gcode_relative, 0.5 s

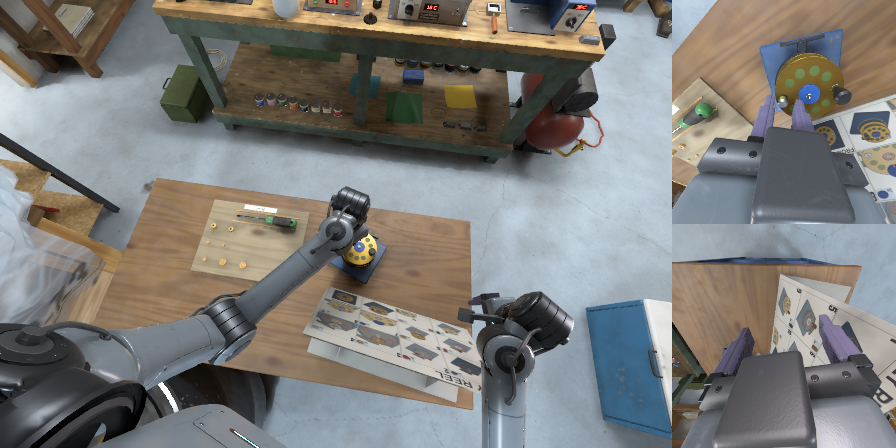R 401 -246 199, 0 0 -100, -86 -52 0, 94. L 478 131 112, 0 0 -100, -42 -91 0, 28. Base. Camera 210 27 911, 33 18 -93, 47 -88 0

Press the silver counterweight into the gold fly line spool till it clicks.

T2 G91 G1 X3.2 Y31.8 Z41.0
